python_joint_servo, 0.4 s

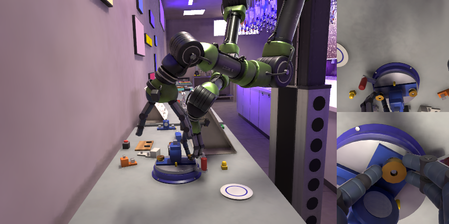R joints -49 26 52 -34 -98 -59, 448 107 77, 0 0 -100, -33 94 0, 24, tips 0 -21 146, 12 19 146, -12 21 147. L joints 16 16 93 28 -80 136, 600 320 233, 0 0 -100, 86 -50 0, 126, tips 0 75 145, 12 -74 147, -12 -74 147. Torso joints 842. Base. Camera 743 989 415, -23 -96 -18, -97 24 -4
right.servo_j([-0.856, 0.448, 0.904, -0.602, -1.719, -1.026])
right.gripper.move(0.024)
right.move_thumb(0.000, -0.021, 0.146)
right.move_index(0.012, 0.019, 0.146)
right.move_middle(-0.012, 0.021, 0.147)
left.servo_j([0.285, 0.279, 1.620, 0.493, -1.398, 2.369])
left.gripper.move(0.126)
left.move_thumb(0.000, 0.075, 0.145)
left.move_index(0.012, -0.074, 0.147)
left.move_middle(-0.012, -0.074, 0.147)
torso.move(0.842)
base.move(0.000, 0.000, 0.000)

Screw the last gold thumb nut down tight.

right.servo_j([-0.841, 0.490, 0.835, -0.536, -1.780, -0.876])
right.gripper.move(0.019)
right.move_thumb(0.000, -0.019, 0.145)
right.move_index(0.012, 0.014, 0.146)
right.move_middle(-0.012, 0.020, 0.146)
left.servo_j([0.285, 0.279, 1.619, 0.493, -1.397, 2.369])
